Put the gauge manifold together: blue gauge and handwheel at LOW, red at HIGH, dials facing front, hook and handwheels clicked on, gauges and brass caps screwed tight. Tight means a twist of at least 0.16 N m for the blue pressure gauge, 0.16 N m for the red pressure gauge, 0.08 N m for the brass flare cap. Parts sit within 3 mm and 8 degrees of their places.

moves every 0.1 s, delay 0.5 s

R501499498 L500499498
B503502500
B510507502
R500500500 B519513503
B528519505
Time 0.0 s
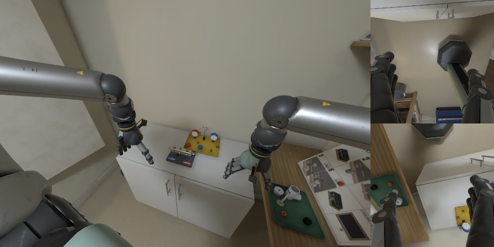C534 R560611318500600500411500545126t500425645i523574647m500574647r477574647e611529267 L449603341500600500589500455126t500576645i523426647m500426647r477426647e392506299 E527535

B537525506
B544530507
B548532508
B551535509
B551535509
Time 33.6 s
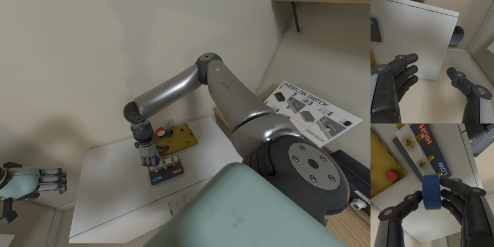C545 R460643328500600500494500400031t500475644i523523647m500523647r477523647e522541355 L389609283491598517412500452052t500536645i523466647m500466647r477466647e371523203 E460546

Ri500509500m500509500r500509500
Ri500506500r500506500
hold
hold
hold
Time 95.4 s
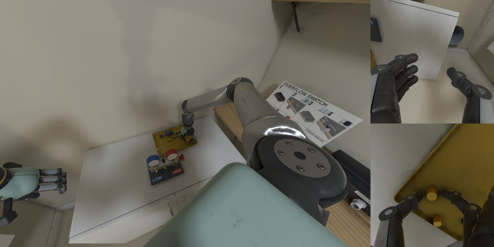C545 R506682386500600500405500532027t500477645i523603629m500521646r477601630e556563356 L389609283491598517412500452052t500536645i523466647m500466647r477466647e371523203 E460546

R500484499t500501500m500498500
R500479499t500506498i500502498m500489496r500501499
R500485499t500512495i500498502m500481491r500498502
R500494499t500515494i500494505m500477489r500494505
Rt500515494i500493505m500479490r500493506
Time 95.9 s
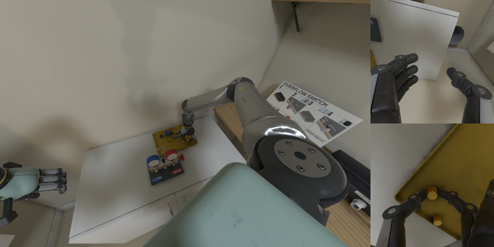C545 R506682386500600500405500532018t500481645i523600632m500517647r477600632e556562356 L389609283491598517412500452052t500536645i523466647m500466647r477466647e371523203 E460546

Rt500515494i500493505r500493506
R501499499501500501500i500495504m500479491r500494504
R503497497507500507500i500493504r500496503e522495496
R504495493513500513500
R506494489515501515500
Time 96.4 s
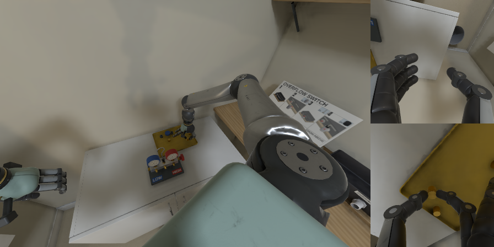C545 R506675386500600500405500532012t500484644i523597634m500514646r477597634e558559356 L389609283491598517412500452052t500536645i523466647m500466647r477466647e371523203 E460546

R508494486516502515500i500495503m500478490r500501499
R508494483517502515500i500494503
R508495480517502514500
R509496477517502514500i500497501r500497501
R510496475517503514500i500497501r500496502e533510475
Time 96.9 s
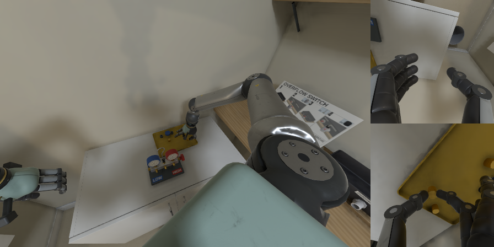C545 R507674385490599510406488531012t500484644i523587641m500514646r477588641e569558354 L389609282491598517412500452052t500536645i523466647m500466647r477466647e371523203 E460546

R510496475516503512500r500495503e523511481
R509497476515503510500r500494503e511513489
R507497477514503510500e501520495
R507498476514503509500e494526499
R508498475514503509500r500497501e488535500
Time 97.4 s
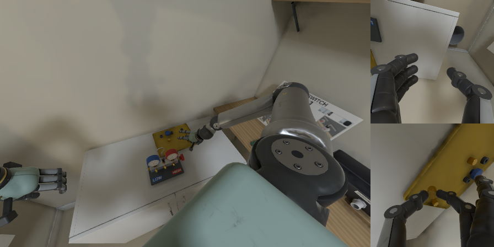C545 R510671376465584542416452525012t500484644i523580644m500514646r477587641e593560342 L389609283491598517412500452052t500536645i523466647m500466647r477466647e371523203 E460546

R507498474514503508500e484543498
R506499472514504508500e484551492
R504498473514504508500e490552482
R501499477511503506500e501544473
R501500483508502504500e511531468
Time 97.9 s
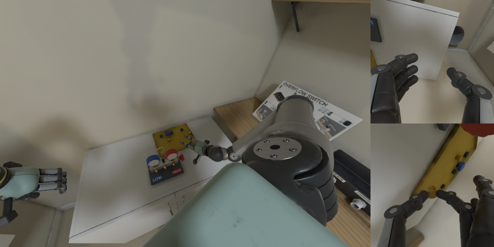C545 R514669364455562564428433515012t500484644i523578645m500514646r477580644e599569336 L389609283491598517412500452052t500536645i523466647m500466647r477466647e371523204 E460546

R501499486507502503500e514524467
R502499487507502503500e512521468
R501499488506502503500e509519470
R501499488506502503500e508518470
R500499481509502504500e507524458
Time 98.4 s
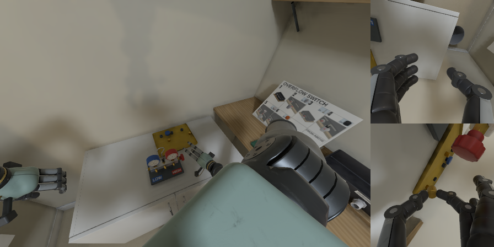C545 R517668352453541578437422503012t500484644i523578645m500514646r477578645e595591329 L389608283491598517412500452052t500536645i523466647m500466647r477466647e371523204 E460546

R499498471513504506500m500479491r500499500e505533437
R498498463515505507500e499536424
R496498460517506507500e489533422
R491499459518506506500e477531425
R484500459517505505500e468527429
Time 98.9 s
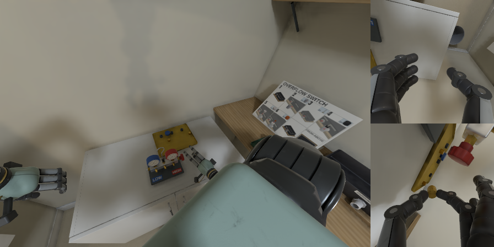C545 R517667346454529584442419496012t500484644i523578645m500514646r477578645e601602312 L389609283491598517412500452052t500536645i523466647m500466647r477466647e371523204 E460546

R477500461515504503500e461522434
R471499462513503502500t500514494m500480491e456516439
R465499466509502500500e458510448
R460499472502501496500e468504461
R456499480497500494500e476503477
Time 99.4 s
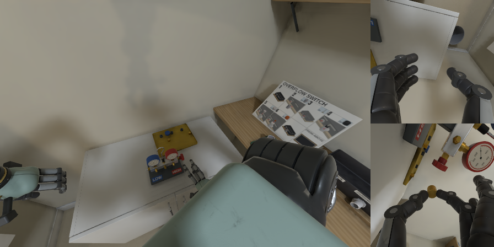C545 R514666326461497592450417476012t500484644i523578645m500514646r477577645e598620274 L388608283491598517412500452052t500536645i523466647m500466647r477466647e370523204 E460546

R453499488495500493500e477503483
R452499496494500493500e476505490
R452498503494499493500e474508500
R458499509495499493500
R467500515497499495500
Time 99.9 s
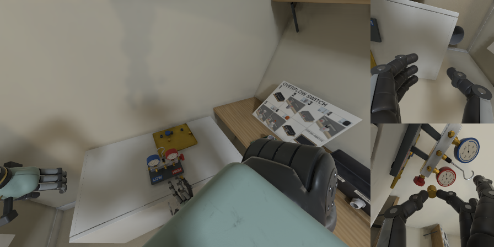C545 R495666308465484592447422467012t500484644i523578645m500514646r477577645e577627243 L389609283491598517412500452052t500536645i523466647m500466647r477466647e371523205 E460546

R480500514498499497500
R492499508
hold
hold
hold
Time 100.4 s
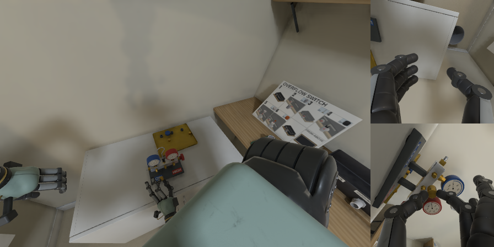C545 R470666309464498593437427474012t500484644i523578645m500514646r477577645e563630239 L389609283491598517412500452052t500536645i523466647m500466647r477466647e371523204 E460546

hold
hold
R502500501
hold
R502500501
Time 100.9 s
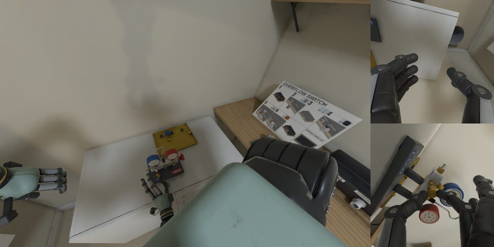C545 R466666312463500593436428474012t500484644i523578645m500514646r477577645e559632242 L389609283491598517412500452052t500536645i523466647m500466647r477466647e371523204 E460546

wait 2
R499498506499500500500
R497497512499499499500
R498498512
R499499509
R499499506
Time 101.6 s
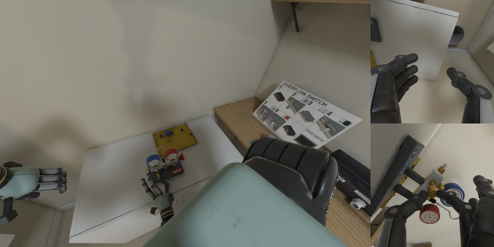C545 R466666312463500593436428474012t500484644i523578645m500514646r477577645e559632242 L389609283491598517412500452052t500536645i523466647m500466647r477466647e371523204 E460546

R499499505
R499499505
R499499505
R499499505
hold
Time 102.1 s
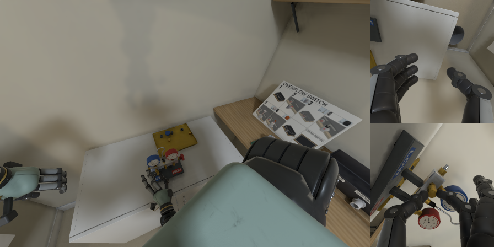C545 R465666316462501593435428474012t500484644i523578645m500514646r477577645e559633245 L389609283491598517412500452052t500536645i523466647m500466647r477466647e371523204 E460546

hold
R500499504491501524500t500515493m500479491
R500500504482502547500
R500500504479502555500
R500500503479501555500
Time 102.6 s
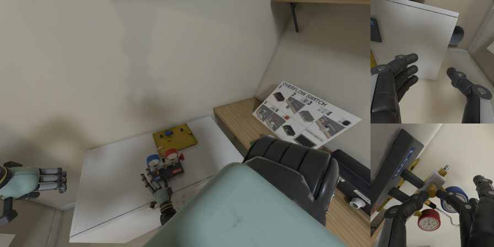C545 R464666318462501593435428474011t500484644i523578645m500514646r477577645e559633246 L388609283491598517412500452052t500536645i523466647m500466647r477466647e371523205 E460546

R500500503479500554500t500516493m500478490e495495486
R500500503479500553500m500477490e497499495
R500500503479500553500e498501502
R499500504480500553500e497502503
R499500503480500554500e496501501
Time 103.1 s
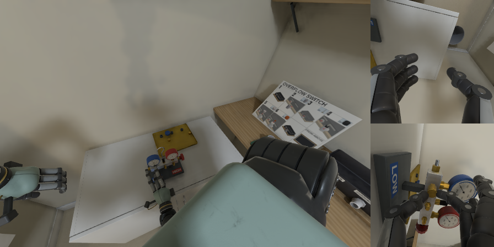C545 R465667318464500593484402494011t500485644i523578645m500514646r477577645e557632240 L388609283491598517412500452052t500536645i523466647m500466647r477466647e371523205 E460546

R499499503479500554500e497502502
R499499503479500554500e498502503
R499499503480500552500t500515493m500478490e497501502
R499498504485500538500t500507497m500489496e498501503
R500497506493500518500t500499500m500499500e499502504
